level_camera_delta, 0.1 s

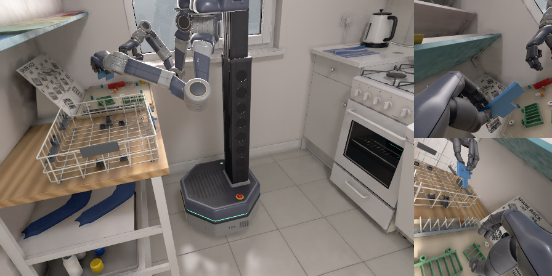R -441 314 1378, -16 94 -29, -51 -33 -79, 44, tips 16 17 124, 23 76 126, 6 77 125, -10 40 66, -21 39 59. L -456 269 1102, -43 71 57, 50 71 -50, 1, tips 15 -36 124, 21 -53 126, 4 -52 124, -13 -50 122, -28 -49 110. Base. Camera 1328, -3 50 87, 100 6 0

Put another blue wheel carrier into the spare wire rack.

R492508508505511497499t500500500i500501500m500500500r500500500l500500500 L503497468496484496499t500486495i499508497m500501499r501503499l500500500
